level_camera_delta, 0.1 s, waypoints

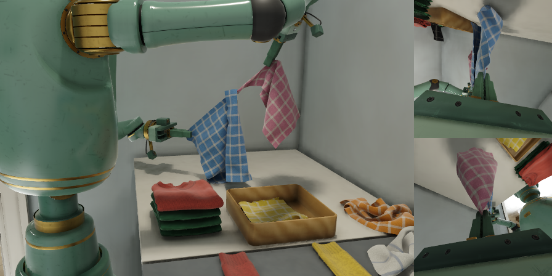R 173 39 1067, -36 89 29, -47 9 -88, 2. L -57 277 1190, 91 -1 -40, 40 0 91, 2. Base. Camera 1222, 0 24 97, 100 -1 0

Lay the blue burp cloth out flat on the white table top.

R484496491501511490498 L501498507503498507499 B500500500
